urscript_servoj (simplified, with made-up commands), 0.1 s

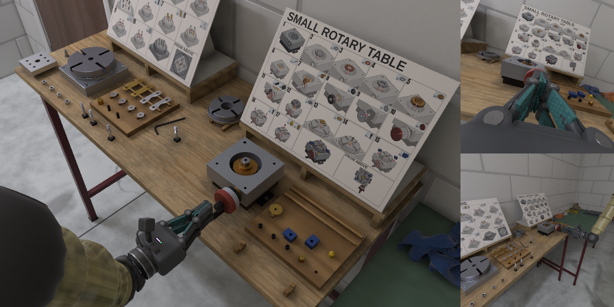R joints 154 65 -38 130 -59 78 156, 546 -564 934, 100 -7 0, -7 -100 0, 0. Torso joints 655. Base. Camera 181 -946 1650, 53 45 -71, 65 -76 0
servoj([2.6916, 1.1301, -0.6566, 2.2734, -1.0260, 1.3560, 2.7211])
rq_move(255)
set_torso([0.655])
set_base([0.000, 0.000, 0.0000])

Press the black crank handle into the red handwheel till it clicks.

servoj([2.6915, 1.1316, -0.6347, 2.2628, -1.0130, 1.3377, 2.7204])
set_base([0.000, 0.000, 0.0004])
